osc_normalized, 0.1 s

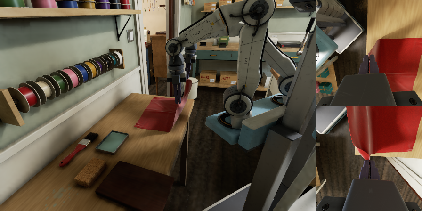R 718 139 179, 6 6 -100, 70 70 9, 2. L 450 368 179, -5 -5 -100, 61 79 -7, 2. Camera -152 741 537, 80 -36 -48, -43 -90 -4

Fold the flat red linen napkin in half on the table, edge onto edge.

[0.068, 0.085, -0.025, 0.043, -0.050, -0.072, 0.88, 0.079, 0.096, -0.027, 0.016, 0.003, 0.079, 0.86]
